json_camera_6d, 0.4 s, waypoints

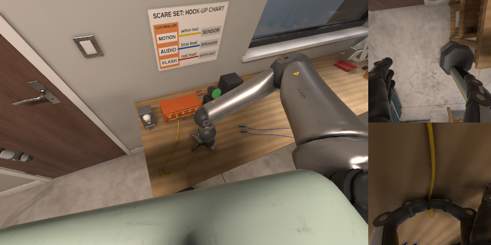R 129 120 721, 15 35 92, -68 -64 36, 1, tips 0 -12 128, 23 100 132, 0 6 131, -23 99 132. L -504 105 322, 0 57 82, 99 -14 10, 126, tips 0 76 145, 23 -74 147, 0 -74 147, -23 -74 147. Base. Head -10 55. Camera 663, 0 -57 -82
{"right": {"position": [0.129, 0.120, 0.721], "rotation": [-0.713, 0.686, -0.144, -0.685, -0.636, 0.356], "gripper": 0.001, "thumb": [0.000, -0.012, 0.128], "index": [0.023, 0.100, 0.132], "middle": [0.000, 0.006, 0.131], "ring": [-0.023, 0.099, 0.132]}, "left": {"position": [-0.504, 0.105, 0.322], "rotation": [-0.171, -0.808, 0.565, 0.985, -0.141, 0.097], "gripper": 0.126, "thumb": [0.000, 0.076, 0.145], "index": [0.023, -0.074, 0.147], "middle": [0.000, -0.074, 0.147], "ring": [-0.023, -0.074, 0.147]}, "base": [0.000, 0.000, 0.000], "head": [-0.172, 0.961]}

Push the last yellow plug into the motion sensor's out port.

{"right": {"position": [0.128, 0.117, 0.716], "rotation": [-0.702, 0.696, -0.151, -0.697, -0.627, 0.348], "gripper": 0.000, "thumb": [0.000, -0.009, 0.127], "index": [0.023, 0.099, 0.132], "middle": [0.000, 0.000, 0.128], "ring": [-0.023, 0.098, 0.132]}, "left": {"position": [-0.504, 0.105, 0.322], "rotation": [-0.171, -0.808, 0.564, 0.985, -0.140, 0.098], "gripper": 0.126, "thumb": [0.000, 0.076, 0.145], "index": [0.023, -0.074, 0.147], "middle": [0.000, -0.074, 0.147], "ring": [-0.023, -0.074, 0.147]}, "base": [0.000, 0.000, 0.000], "head": [-0.171, 0.961]}
